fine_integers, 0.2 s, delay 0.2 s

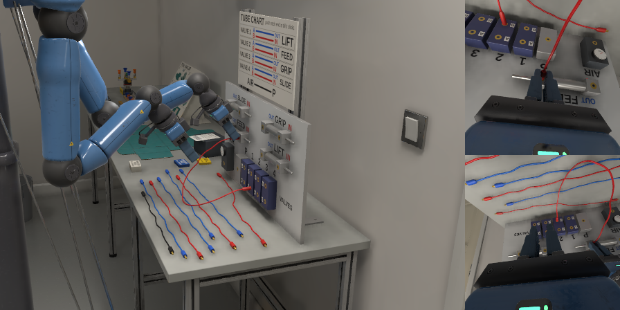R 430 -100 218, 57 0 -82, 0 100 0, 18. L 632 79 217, 57 -1 -82, 1 100 0, 10. Base. Camera -18 -1608 734, 34 89 -31, 94 -35 2
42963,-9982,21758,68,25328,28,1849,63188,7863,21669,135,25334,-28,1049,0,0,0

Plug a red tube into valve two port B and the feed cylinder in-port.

43213,-9966,21642,68,25355,25,1849,63250,7919,21734,147,25266,-5,2549,91,2,-2
